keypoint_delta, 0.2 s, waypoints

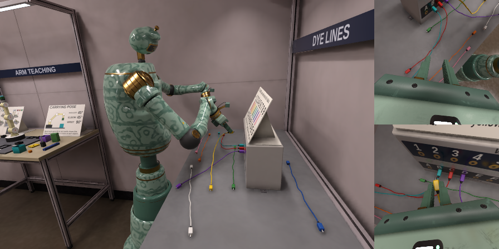R 216 369 1086, 60 79 14, 22 1 -98, 13. L 148 323 1352, 21 79 -58, -94 1 -34, 30. Base. Camera 528, -2 28 96, 100 8 0

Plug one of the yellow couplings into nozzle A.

R506532542509500465497499489 L500500500500500500500500500 B500500500
